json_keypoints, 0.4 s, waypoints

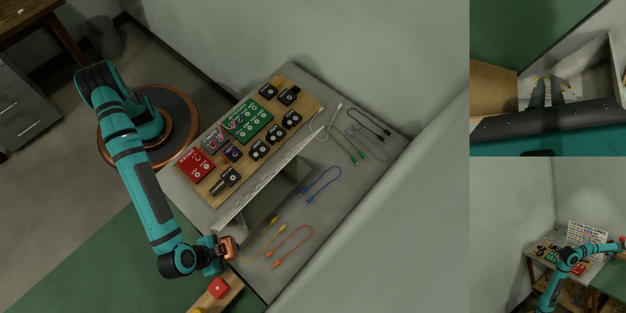R 906 23 22, 15 60 -78, -95 32 7, 12. Camera 1059 23 1019, -39 18 -90, 55 84 -7
{"arm": {"points": [888.6, -49.7, 115.8, 921.3, 17.7, 20.7, 890.9, 27.9, 22.9]}}

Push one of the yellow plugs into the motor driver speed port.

{"arm": {"points": [893.9, -37.7, 118.2, 925.7, 29.1, 22.4, 895.0, 38.6, 24.2]}}
